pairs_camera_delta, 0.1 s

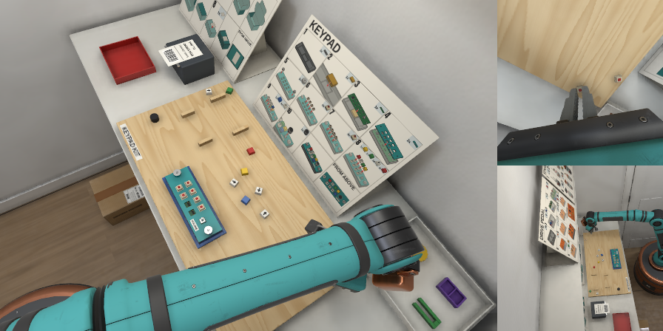R 181 214 630, -7 48 88, 27 -84 48, 9. Camera 721, 7 -48 -87

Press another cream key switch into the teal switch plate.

position x=+13 y=+9 z=+3 rotation rx=+0.0 ry=-0.1 rz=-1.0 grip=+1
